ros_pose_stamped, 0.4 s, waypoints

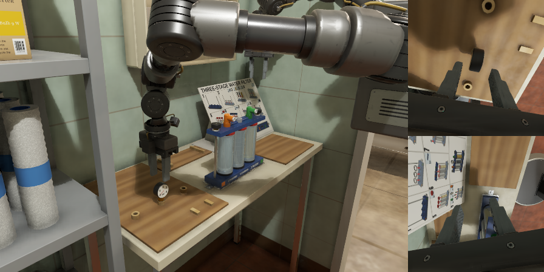R 578 -178 313, 0 0 -100, -96 -29 0, 41. L 552 391 99, 0 0 -100, -100 2 0, 42. Base. Camera -16 883 481, 60 -73 -34, -77 -64 1
right_pose: {position: {x: 0.5782, y: -0.1779, z: 0.3133}, orientation: {x: -0.802, y: 0.597, z: 0.001, w: 0.001}}
right_gripper: {position: 0.0413}
left_pose: {position: {x: 0.5519, y: 0.3907, z: 0.0987}, orientation: {x: 0.700, y: -0.714, z: 0.000, w: 0.001}}
left_gripper: {position: 0.0424}
base: {forward: 0.0000, left: 0.0000, turn_left: 0.000}

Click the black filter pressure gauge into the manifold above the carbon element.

right_pose: {position: {x: 0.5785, y: -0.1782, z: 0.3132}, orientation: {x: -0.802, y: 0.597, z: 0.001, w: 0.001}}
left_pose: {position: {x: 0.5519, y: 0.3902, z: 0.0434}, orientation: {x: 0.700, y: -0.714, z: 0.000, w: 0.001}}
base: {forward: -0.0001, left: 0.0000, turn_left: 0.000}
